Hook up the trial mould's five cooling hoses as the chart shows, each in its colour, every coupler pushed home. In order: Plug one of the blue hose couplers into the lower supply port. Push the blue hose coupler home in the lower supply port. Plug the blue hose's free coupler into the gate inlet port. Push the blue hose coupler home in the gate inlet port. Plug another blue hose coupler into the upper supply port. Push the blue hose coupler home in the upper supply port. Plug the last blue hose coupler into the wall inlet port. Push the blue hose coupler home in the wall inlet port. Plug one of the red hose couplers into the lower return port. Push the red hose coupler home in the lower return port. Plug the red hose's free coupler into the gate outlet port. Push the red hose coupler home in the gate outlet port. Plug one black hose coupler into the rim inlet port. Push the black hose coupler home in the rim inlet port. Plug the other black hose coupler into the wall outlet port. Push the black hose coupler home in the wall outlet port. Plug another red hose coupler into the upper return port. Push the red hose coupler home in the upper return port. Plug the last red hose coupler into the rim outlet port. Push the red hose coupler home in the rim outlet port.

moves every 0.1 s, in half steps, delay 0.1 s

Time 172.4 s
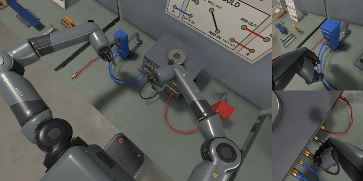C570 R522683332455570556553571454002t517536624i524556626m506554626r486543556e563617238 L462669359529593478553465423031t517477624i526430625m506429625r487459567e386598305

R498498501t504529487i499486494m500488492r500499502 L469502498
R498498501t501506496i500502498m500504497r500497506 L444504501500498500500
R499498498t500490500i501512500m500515499r500498506 L424504500500492500500
R503492492t500486500i501513500m500515499r500498507 L423502498503474501500
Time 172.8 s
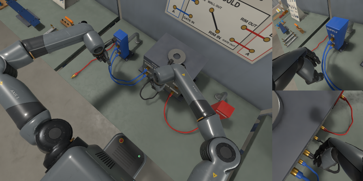C570 R522683333455570555553571454005t517536623i525558625m506557625r487541560e563617238 L453670359529593479554466423031t517477624i526430625m506429625r487459567e382596302

R507480482t500484500i501513499m500514500r500500506 L431500497504454505500
R508460468t500492500i501506499m500505500 L446498497505444507500
R507444456t500498500i500501499r500500502 L459500496505444507500
R504428439497498499500i500499500 L464500498503444507500
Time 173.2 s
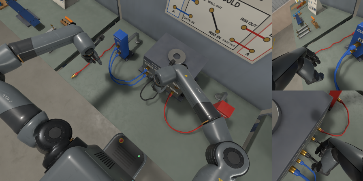C570 R523677328455570556554571454033t517522623i526571624m506572624r487540567e566614235 L439670359532594492578469445031t517477624i526430625m506429625r487459567e377593295

R505420426497496497500t500501500m500499500 L464500498504442509500
R526432415495494493500t500501500 L464502498504442509500
R551450406492492491500 L466504497501444508500
R564460402488490488500 L469506498500444509500
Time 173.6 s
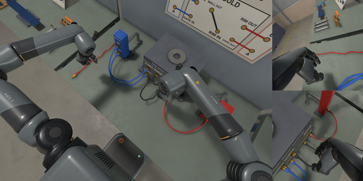C570 R529661308456573552558567454030t517523623i526570624m506570624r487540567e578603220 L430671360526596509596475488031t517477624i526430625m506429625r487459567e378594297

R571466402488490488500 L471510497500444509500
R572468404488490488500 L469512498500444509500
R571468402488490488500 L467512499499444507500
R571468402487490486500 L470514500499444507500
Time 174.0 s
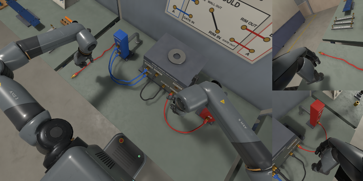C570 R542655289459580544566559454030t517523623i526570624m506570624r487540567e583598205 L424673360516597516595480525031t517477624i526430625m506429625r487459567e380596300

R571470402487490486500 L470516500497444508500
R571470402489490485500e501474397 L472518501497444508500
R572468404490490487500e491474395 L472518501496444506500
R571468402490490487500 L472520501496442506500
